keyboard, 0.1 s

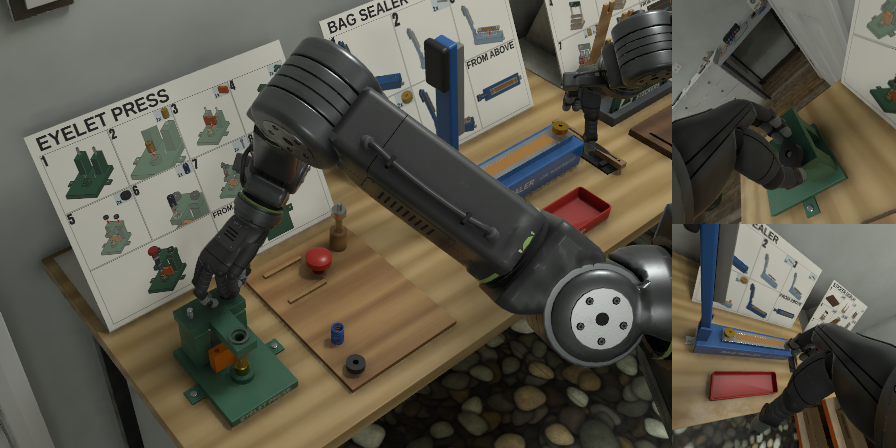R 339 660 909, 0 100 0, -5 0 100, 81, tips 13 -10 103, 18 89 104, 3 89 105, -11 90 102, -24 88 86. L -139 828 760, 0 100 0, 73 0 69, 40, tips 13 -13 105, 20 -66 105, 5 -66 105, -9 -34 55, -17 -32 50. Base. Camera 939, 1 68 73, 100 -1 0

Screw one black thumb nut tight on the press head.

L> q6 x1
